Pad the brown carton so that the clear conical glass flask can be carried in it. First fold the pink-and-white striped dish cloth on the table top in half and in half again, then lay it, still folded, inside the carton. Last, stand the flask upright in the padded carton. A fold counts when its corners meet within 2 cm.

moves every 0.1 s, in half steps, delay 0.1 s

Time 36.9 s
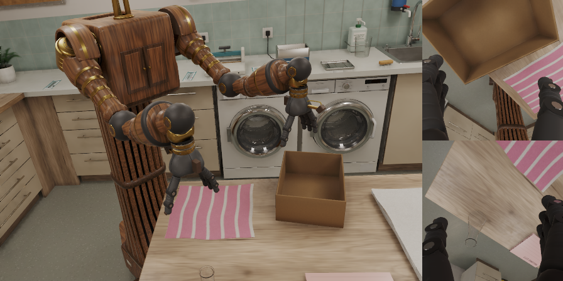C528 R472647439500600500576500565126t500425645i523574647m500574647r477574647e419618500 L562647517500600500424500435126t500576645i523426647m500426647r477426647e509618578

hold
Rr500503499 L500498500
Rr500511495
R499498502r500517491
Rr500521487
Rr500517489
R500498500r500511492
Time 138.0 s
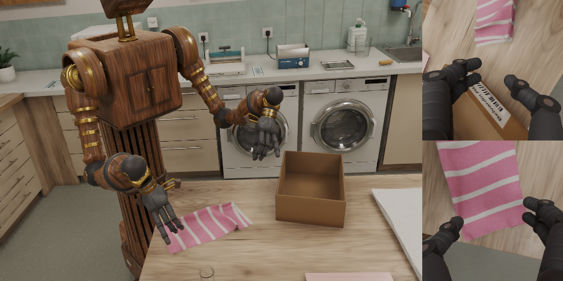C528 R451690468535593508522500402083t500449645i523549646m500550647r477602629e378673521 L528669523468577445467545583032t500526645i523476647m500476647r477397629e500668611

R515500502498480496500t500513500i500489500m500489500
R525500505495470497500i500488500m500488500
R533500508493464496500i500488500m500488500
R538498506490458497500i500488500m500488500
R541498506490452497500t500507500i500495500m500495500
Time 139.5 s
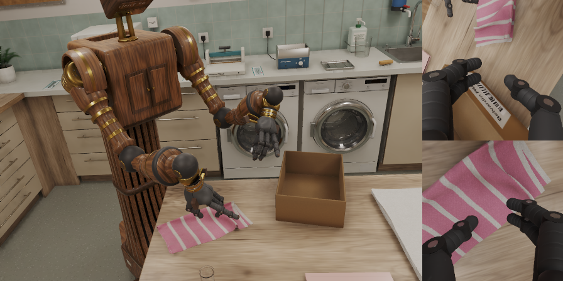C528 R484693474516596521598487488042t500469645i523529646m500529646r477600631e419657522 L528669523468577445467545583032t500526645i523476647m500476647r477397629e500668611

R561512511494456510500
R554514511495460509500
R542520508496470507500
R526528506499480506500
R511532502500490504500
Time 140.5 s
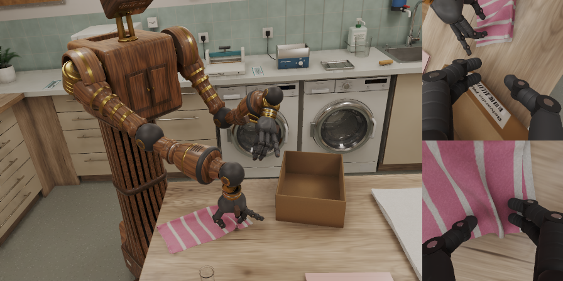C528 R499706477494598521596500528043t500469645i523529646m500530646r477600631e434637516 L528669523468577445467545583032t500526645i523476647m500476647r477397629e500668611

hold
R498506499m500501501
Rt500499501
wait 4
R498508499501500498500
hold
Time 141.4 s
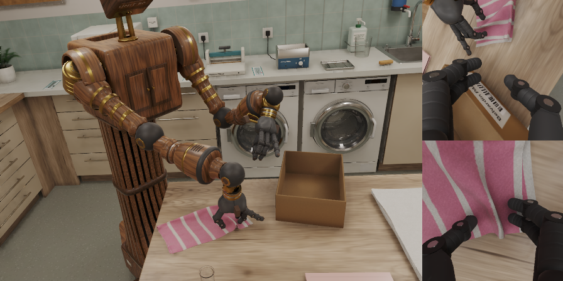C528 R499706477495598521596499528043t500469645i523529646m500530646r477600631e434637516 L528669523468577445467545583032t500526645i523476647m500476647r477397629e500668611

hold
Rt500497500i500517501m500516501r500505496
Rt500495500
Rt500494499i500516500m500516500r500503497
Rt500493500m500513500r500500499
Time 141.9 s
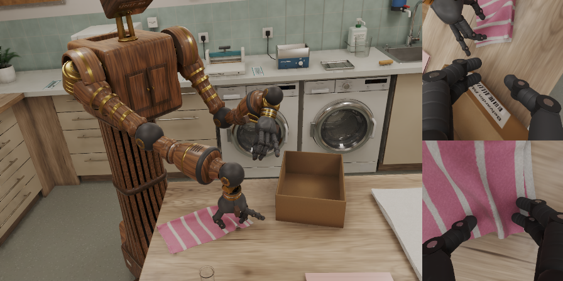C528 R499706477495598521596499528051t500468645i523543647m500536647r477604628e434637516 L528669523468577445467545583032t500526645i523476647m500476647r477397629e500668611

hold
Rt500496501i500501500
Rt500498502
Rt500500502
Rt500502502
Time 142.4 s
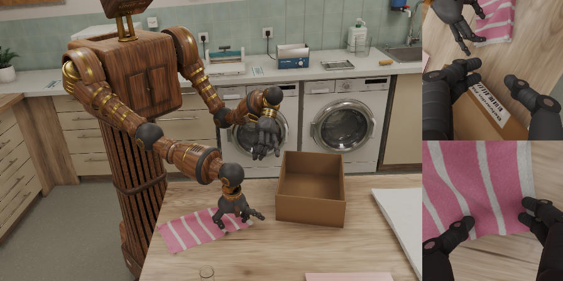C528 R499706476495598521596499528062t500466645i523548647m500545647r477602629e434637515 L528669523468577445467545583032t500526645i523476647m500476647r477397629e500668611

Rt500504502
Rt500505501
Rt500505500
Rt500505499
Rt500504497
R501498503501502494500t500503496
R501476503501502487500t500501496
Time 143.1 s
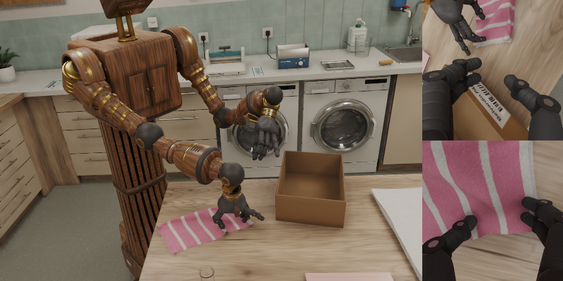C528 R499706477496598521596498527059t500471644i523548647m500547647r477602629e434639516 L528669523468577445467545583032t500526645i523476647m500476647r477397629e500668611

R488456500500498484500t500498499
R467452501500494484500t500496502
R450458503499492486500
R435474504495492485500
R424488504490490485500
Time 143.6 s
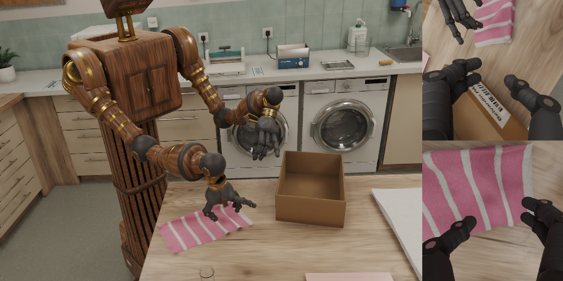C528 R489695477510598519593484532062t500467645i523548647m500548647r477602629e423656524 L528669523468577445467545583032t500526645i523476647m500476647r477397629e500668611

R428496504489490487500
R447496503490492489500
R468498502494494494500
R487500502
hold
